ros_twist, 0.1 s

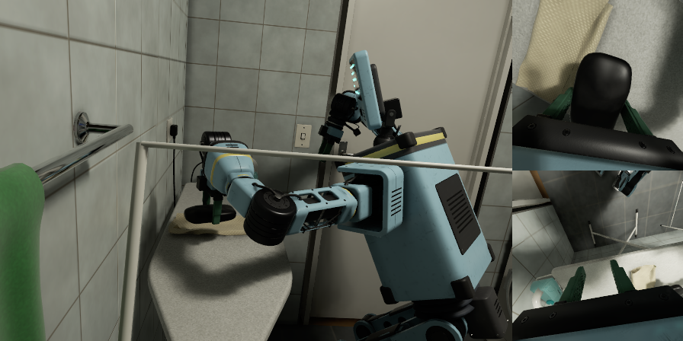R 367 -11 1097, 18 18 -97, -71 70 -1, 46. L 414 492 974, 3 0 -100, -92 39 -3, 80. Camera -317 1166 1374, 63 -74 -25, -74 -66 9

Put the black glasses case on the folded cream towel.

right_twist: {linear: {x: 0.000, y: 0.000, z: 0.000}, angular: {x: 0.00, y: 0.00, z: 0.00}}
right_gripper: {position: 0.046}
left_twist: {linear: {x: 0.191, y: -0.135, z: 0.004}, angular: {x: 0.02, y: -0.01, z: -0.58}}
left_gripper: {position: 0.070}
